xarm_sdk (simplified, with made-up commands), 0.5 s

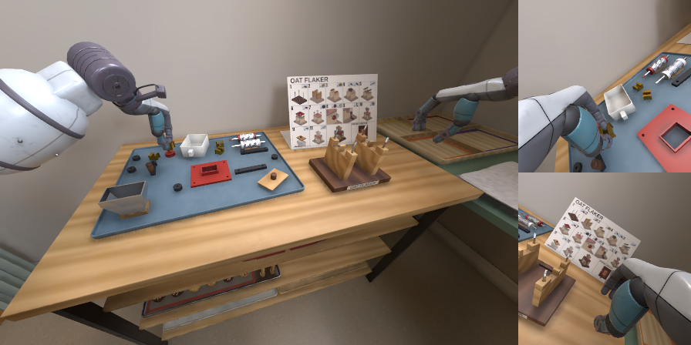R 705 -590 166, 10 4 -99, 99 10 10, 47, tips 21 25 153, 30 91 154, 6 92 154. L 812 244 118, 0 0 -100, -100 -2 0, 2, tips 22 -42 152, 24 -73 154, 9 -56 79. Camera 263 -9 401, 78 -8 -62, -11 -99 0
right.set_servo_cartesian([705.2, -589.9, 166.4, 174.2, -1.9, 96.2])
right.set_gripper_position(332)
right.move_thumb(21.3, 24.5, 153.0)
right.move_index(29.8, 91.3, 154.4)
right.move_middle(5.8, 91.6, 154.2)
left.set_servo_cartesian([811.6, 244.2, 118.2, -180.0, 0.2, -88.6])
left.set_gripper_position(17)
left.move_thumb(21.5, -41.5, 152.5)
left.move_index(24.2, -72.8, 154.3)
left.move_middle(8.7, -55.7, 78.8)

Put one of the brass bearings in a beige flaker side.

right.set_servo_cartesian([705.1, -590.3, 166.1, 174.2, -1.9, 96.2])
right.set_gripper_position(331)
right.move_thumb(21.4, 23.8, 153.0)
right.move_middle(5.8, 90.9, 154.2)
left.set_servo_cartesian([802.3, 144.1, 166.6, -180.0, 0.1, -103.6])
left.set_gripper_position(0)
left.move_thumb(22.4, -54.7, 148.7)
left.move_index(26.1, -59.3, 149.8)
left.move_middle(8.7, -55.7, 78.9)
